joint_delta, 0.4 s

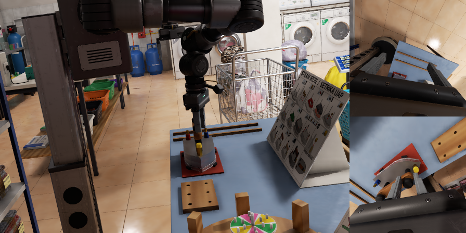R joints 85 7 -116 125 -70 -19 59, 332 -92 151, 0 0 -100, -55 -84 0, 32. L joints 124 65 -122 136 -80 9 67, 360 400 328, 0 0 -100, 100 -2 0, 110. Torso joints 877. Base. Camera 50 -1379 582, 15 95 -28, 97 -19 -12

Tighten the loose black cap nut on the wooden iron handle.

R494460504500488499544500 L500501500499500500497500 B500500500
